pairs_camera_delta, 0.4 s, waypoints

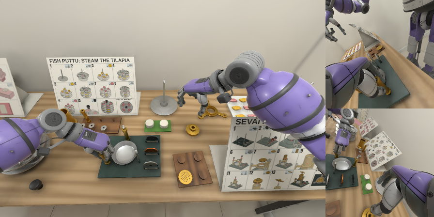R 102 -4 523, 0 67 74, -76 -48 43, 60, tips 15 10 124, 24 85 125, 7 85 125, -10 40 66. L -226 185 562, 3 71 70, -100 3 2, 8, tips 15 -33 125, 24 -55 126, 6 -56 125, -10 -43 55. Base. Head 0 48. Camera 621, 0 -67 -74

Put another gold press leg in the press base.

R: position x=+0 y=+0 z=+0 grip=-1 index index_x=+0 index_y=+0 index_z=+0 ring ring_x=+0 ring_y=+0 ring_z=+0 | L: position x=+0 y=+6 z=+6 rotation rx=+0.1 ry=+0.0 rz=+0.1 grip=-8 thumb thumb_x=+1 thumb_y=-9 thumb_z=-3 index index_x=-2 index_y=+5 index_z=-2 middle middle_x=+0 middle_y=+2 middle_z=-1 ring ring_x=+0 ring_y=+0 ring_z=+0 | base forward=+0 left=+0 turn_left=+0.0 | head pan=+0.0 tilt=-0.1
